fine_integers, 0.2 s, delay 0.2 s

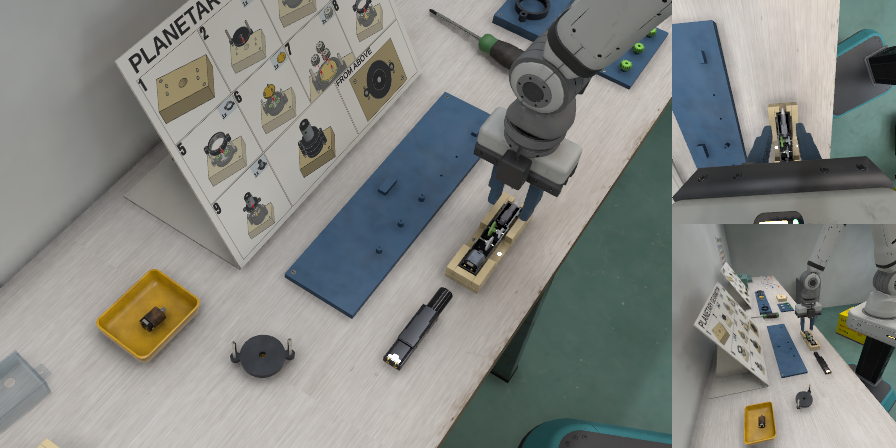R 390 -184 50, 0 0 -100, -90 43 0, 34. Base. Camera 529 542 955, 6 -58 -81, -99 -15 3
39048,-18425,4980,-16734,26574,-1,3364,0,0,0

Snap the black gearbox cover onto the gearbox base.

39167,-18461,3799,-16736,26576,12,4264,0,0,-1
